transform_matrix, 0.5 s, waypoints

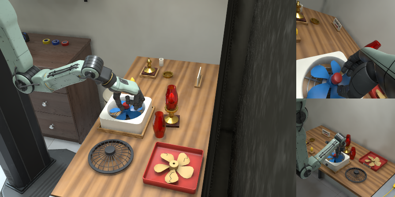R 518 158 93, 0 0 -100, 71 70 0, 38, tips 19 27 149, 30 84 150, 7 84 150, -13 50 71. Base. Camera 1110 -681 897, -41 69 -60, 88 48 -4
matrix: -0.701 0.713 -0.003 0.518 0.713 0.701 0.003 0.158 0.004 0.000 -1.000 0.093; gripper: 0.038; thumb: 0.019 0.027 0.149; index: 0.030 0.084 0.150; middle: 0.007 0.084 0.150; ring: -0.013 0.050 0.071
base: 0.000 0.000 0.000

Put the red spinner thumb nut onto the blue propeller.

matrix: -0.696 0.718 0.003 0.511 0.718 0.696 0.000 0.188 -0.002 0.002 -1.000 0.094; gripper: 0.046; thumb: 0.019 0.024 0.149; index: 0.030 0.089 0.150; middle: 0.008 0.089 0.150; ring: -0.013 0.048 0.080
base: 0.000 0.000 -0.001
